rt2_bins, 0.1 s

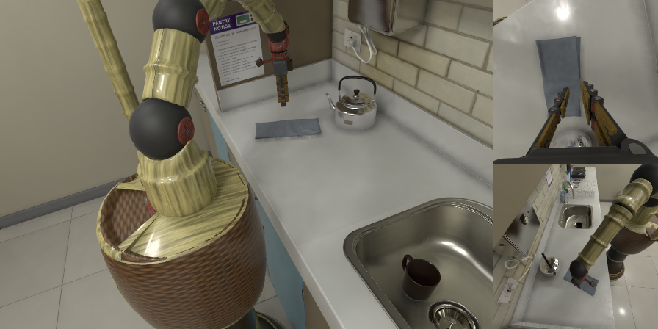R 517 537 1014, -1 -1 -100, 40 92 -1, 28. Camera 59 -608 1654, 17 77 -61, 93 -32 -15

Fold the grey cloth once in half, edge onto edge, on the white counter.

0 128 128 115 128 128 129 201
